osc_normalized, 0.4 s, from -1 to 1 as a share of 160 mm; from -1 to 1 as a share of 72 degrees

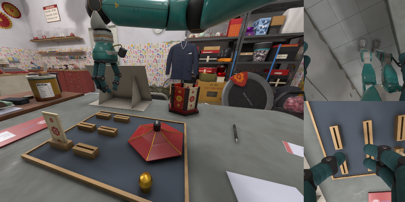R 541 -227 189, 0 0 -100, -38 93 0, 25, tips 0 -22 146, 12 21 146, -12 21 147. L 426 236 332, 0 0 -100, 0 -100 0, 126, tips 0 75 145, 12 -74 147, -12 -74 147. Base. Head -46 20. Camera 168 -67 271, 66 -67 -34, -72 -70 0

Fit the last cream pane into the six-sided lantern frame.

[0.104, 0.570, -0.074, 0.000, 0.001, 0.041, 0.60, 0.000, 0.000, 0.000, 0.000, 0.000, 0.000, 0.000, 0.000, 0.000, 0.000, 0.000, 0.000, 0.000, 0.000, 0.000, -1.00, 0.000, 0.000, 0.000, 0.000, 0.000, 0.000, 0.000, 0.000, 0.000, 0.000, 0.000, 0.000, 0.000, 0.000]
